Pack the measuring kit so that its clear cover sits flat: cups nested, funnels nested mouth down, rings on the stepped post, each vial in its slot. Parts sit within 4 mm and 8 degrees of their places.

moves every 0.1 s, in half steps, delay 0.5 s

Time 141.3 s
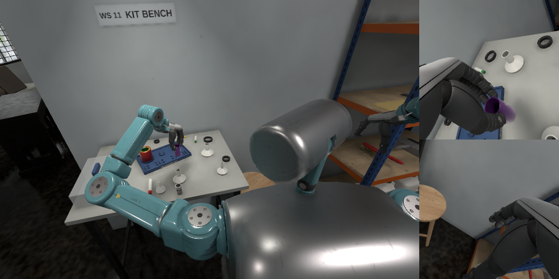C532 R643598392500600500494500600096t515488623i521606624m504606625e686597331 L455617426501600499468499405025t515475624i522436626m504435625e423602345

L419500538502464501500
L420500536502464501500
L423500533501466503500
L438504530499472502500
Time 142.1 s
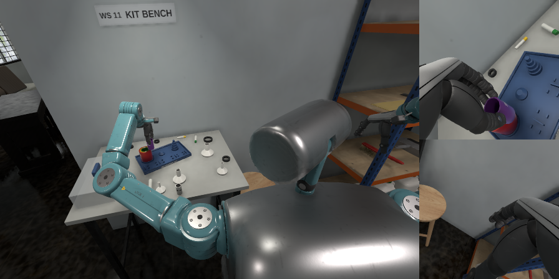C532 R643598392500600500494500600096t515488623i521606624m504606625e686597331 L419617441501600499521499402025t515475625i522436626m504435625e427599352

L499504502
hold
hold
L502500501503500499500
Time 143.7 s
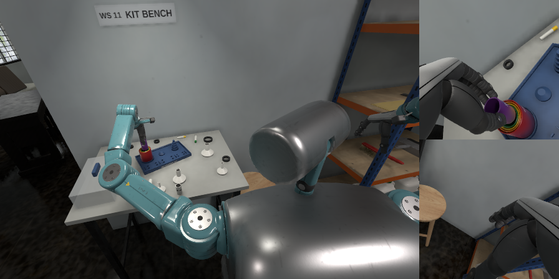C532 R643598392500600500494500600096t515488623i521606624m504606625e686598331 L413621445503600501532500405025t515475625i521436626m504435625e428599354

L500508500
L500512500
L497516501t501493499
L497524501i500505499
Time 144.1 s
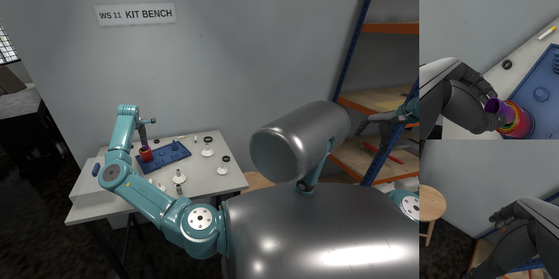C532 R643598392500600500494500600096t515488623i521606624m504606625e686598331 L414622445503600501532500405025t515475625i521436626m504435625e428599354

L497526501t500492498m501502499
L497526501m501504498
L499522502t499497500i500502500m500503500
L499518502t499500500i500501500
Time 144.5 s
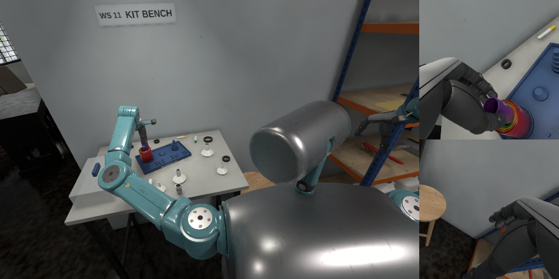C532 R643598392500600500494500600096t515488623i521606624m504606625e686598331 L414623445503600501532500405024t516475624i521437625m504434625e427600354

L497512501
Lt500499500i500501500m500502500
hold
Lt500498500
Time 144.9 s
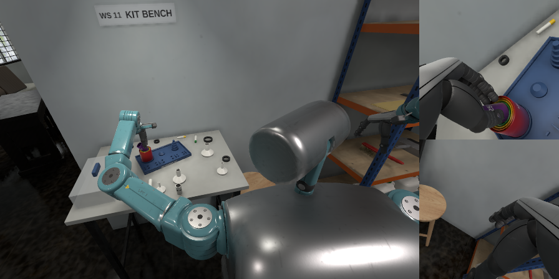C532 R643598392500600500494500600096t515488623i521606624m504606625e686598331 L414628445503600501532500405015t516468623i521441625m504436624e427602353

Lt499497499i500501499
Lt499498500i500501500
Lt500499500m500501500
Lt500501500i500499501m500499500
Lt500502500i500498500
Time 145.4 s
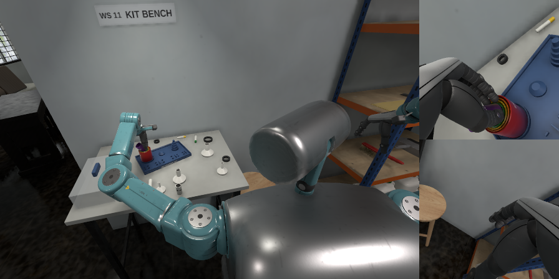C532 R643598392500600500494500600096t515488623i521606624m504606625e686598331 L414630445503600501532500405014t516469624i521442625m504437625e427603353

Lt500503500i500497500m500498500
L500502500t500503500i500496500m500497500
Lt499504500i500496500m500497500
hold
hold
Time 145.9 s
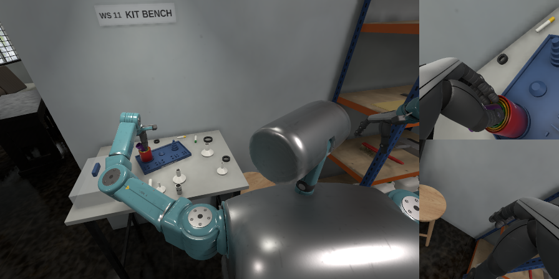C532 R643598392500600500494500600096t515488623i521606624m504606625e686598331 L414630445503600501532500405015t517469624i521442625m504436625e427603353

Lt500500501i500496501
Lt499500501i500496501
Li500496501
Li500498500
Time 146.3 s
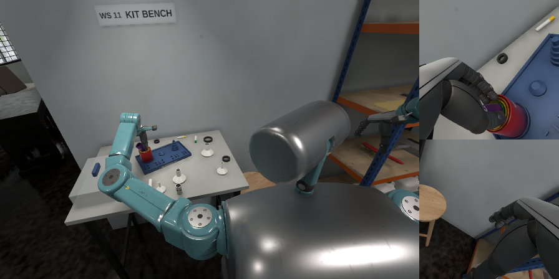C532 R643598392500600500494500600096t515488623i521606624m504606625e686598332 L413630445503600501532500405023t516474624i521438625m504433625e427603353

hold
hold
Lt500504500i500495500m500496500
Lt500510500i500490500m500490500
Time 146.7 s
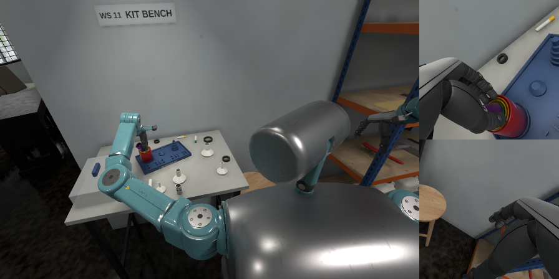C532 R643598392500600500494500600096t515488623i521606624m504606625e686598331 L413630445503600501532500405026t515474625i521433626m504432626e427603353

Lt500513500i500487500m500487500
hold
hold
hold
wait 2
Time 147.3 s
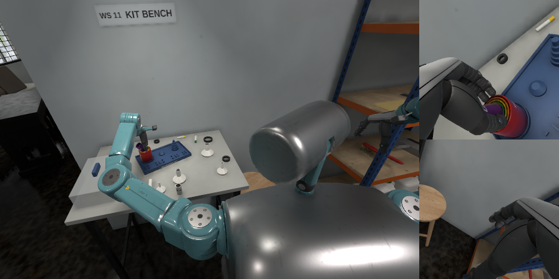C532 R643598392500600500494500600096t515488623i521606624m504606625e686598331 L413630445503600501532500405044t515482625i521423626m504423626e427603353

L498498499501496498500
L496496498502492494500
L493494495504486491500
L492492494505482489500
L490490494505480487500
L490490494506480485500
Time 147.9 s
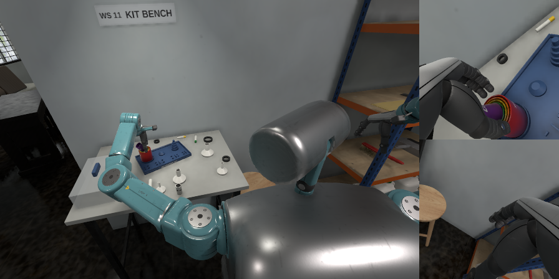C532 R643598392500600500494500600096t515488623i521606624m504606625e686598331 L414630445503600501533500405054t515488625i521419625m504419626e427603353

L488492493509482484500
L488492493511486483500
L487494490512490481500
L487496490513494479500
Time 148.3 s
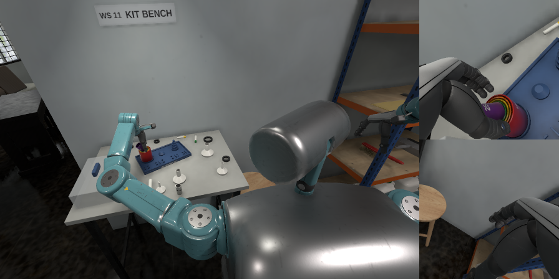C532 R643598392500600500494500600096t515488623i521606624m504606625e686598331 L412628445510599505543500410054t515488625i521419625m504419626e426603351

L486496492514496478500
L486496492514496478500
L488498493513498479500
L490498494511498483500
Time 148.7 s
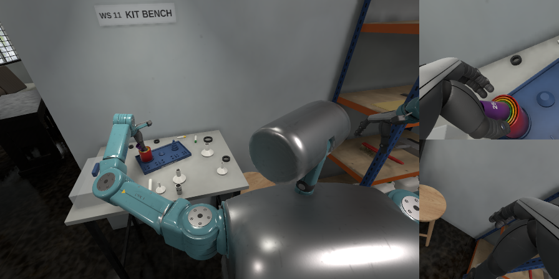C532 R643598392500600500494500600096t515488623i521606624m504606625e686598331 L410627443521597514553501415054t515488625i521419625m504419626e424604347

L493498495509498489500
hold
hold
hold
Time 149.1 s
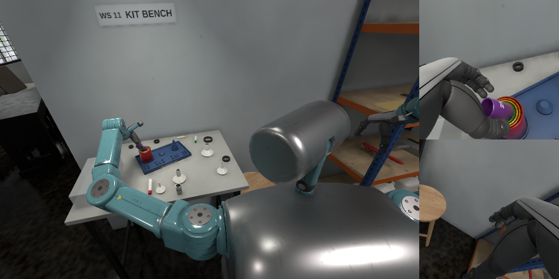C532 R643598392500600500494500600096t515488623i521606624m504606625e686598331 L408626442535591524556500417054t515488625i521419625m504419626e421606343

hold
Lt500493500i500505500m500505500
hold
Li500505500m500505500
